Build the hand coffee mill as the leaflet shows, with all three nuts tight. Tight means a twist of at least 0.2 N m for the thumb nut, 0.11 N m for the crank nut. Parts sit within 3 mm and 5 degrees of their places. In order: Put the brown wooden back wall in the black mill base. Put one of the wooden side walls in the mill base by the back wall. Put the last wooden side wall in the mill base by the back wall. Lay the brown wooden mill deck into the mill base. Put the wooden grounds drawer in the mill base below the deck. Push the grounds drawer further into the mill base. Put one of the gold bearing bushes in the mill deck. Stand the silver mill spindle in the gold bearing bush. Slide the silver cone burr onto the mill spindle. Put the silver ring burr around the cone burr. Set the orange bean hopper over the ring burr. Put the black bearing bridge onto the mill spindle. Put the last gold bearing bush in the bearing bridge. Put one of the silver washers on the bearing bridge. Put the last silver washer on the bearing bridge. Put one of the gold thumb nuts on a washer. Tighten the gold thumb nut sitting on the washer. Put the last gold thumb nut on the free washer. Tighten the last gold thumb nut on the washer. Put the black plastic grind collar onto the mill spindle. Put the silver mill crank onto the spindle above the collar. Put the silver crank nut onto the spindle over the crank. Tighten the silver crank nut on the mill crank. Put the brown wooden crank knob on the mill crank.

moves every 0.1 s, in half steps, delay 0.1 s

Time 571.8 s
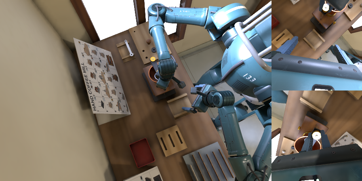C572 R512766341499600499456499410024e504725415 L539755321459587527555500584110e579712232

R500500500500508500500
R500500500500506500500
R500500500500500500500 L500500500
hold
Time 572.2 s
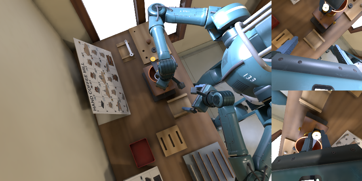C572 R512766341499600499452499412024e504725415 L539755321459587527555500584110e579712232

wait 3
R500500500500498500514
R500500500500498500512
hold
hold
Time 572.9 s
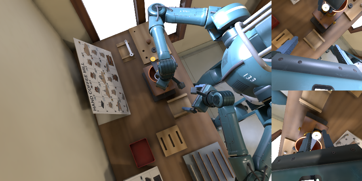C572 R512766341499600499453499412038e504725415 L539755321459587527555500584110e579712232

hold
hold
R500496500500496500500
R500488500500492500500
R500478500500486500500
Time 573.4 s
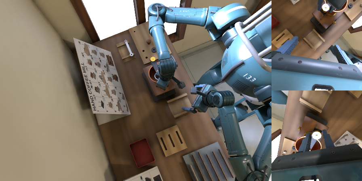C572 R512766341499600499455499411036e504725415 L539755321459587527555500584110e579712232

R504472502500480500500e501474502 Le500500500
R509468508500474500500e502462508
R517468518500468500500e504468516
R521474525500464500500
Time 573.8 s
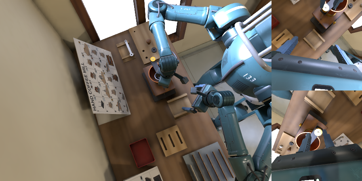C572 R514760343499600499471499404036e505720416 L539755321459587527555500584110e579712232

R519480533500464500500
R512486541500464500500e512486541
R504492548500464500500e516480553
R502492547500464500500e517488550
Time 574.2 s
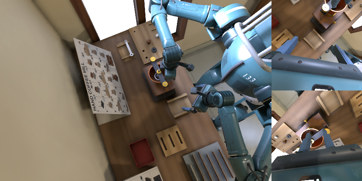C572 R517756350499600498498498400036e506717422 L539755321459587527555500584110e579712232

R502494547500464500500
R503496546502464499500
R503496546502464499500
R499500547500464500500
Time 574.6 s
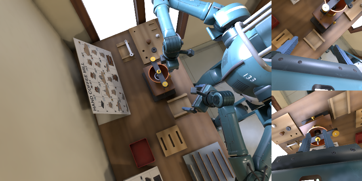C572 R518754361500600498525499403036e510716433 L539755321459587527555500584110e579712232

R494506550500464500500
R486512552500464500500
R480514550500464500504
R480514550502464499500
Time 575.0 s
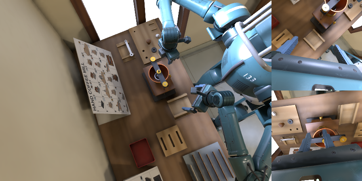C572 R516756372500600498551498414036e516719444 L539755321459587527555500584110e579712232

R482514549502464499500
R486514547500464500500
R486514547500464500500
R484514548501464502500
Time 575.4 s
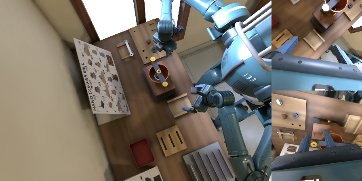C572 R512759382501600498572498431040e524721454 L539755321459587527555500584110e579712232

R481512548501464502500
R483512547500462500500
R483514547500464500500
R484516548500464500500
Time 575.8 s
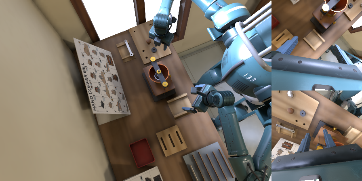C572 R509762393501600499588498453040e532722462 L539755321459587527555500584110e579712232

R486520547500464500504
R488528539500464500500
R489538529500462500500
R491544524500462500500
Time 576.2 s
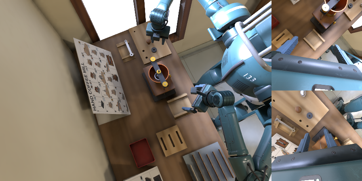C572 R506767402502600499598498479044e540723468 L539755321459587527555500584110e579712232

R491548524500464500500
R489548525501464502500
R488546523501464502500
R487546521500464500504
